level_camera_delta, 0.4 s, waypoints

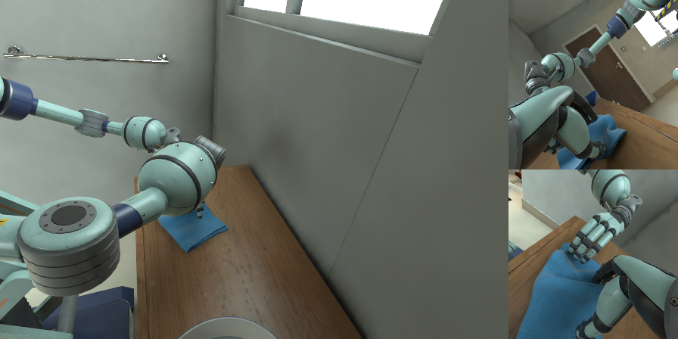R -110 499 571, 7 98 -16, -36 17 92, 78, tips 15 0 124, 21 93 125, 4 94 125, -12 94 122. L -209 513 624, 12 78 -62, -15 63 76, 39, tips 15 -20 124, 21 -74 126, 4 -74 126, -13 -74 122. Camera 548, 6 53 84, 99 -11 0

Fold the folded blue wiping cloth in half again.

R507457482517501507499t500499500i500500501m500500500r500500500 L500502500500500500507t500506501i500500500m500500500r500500500
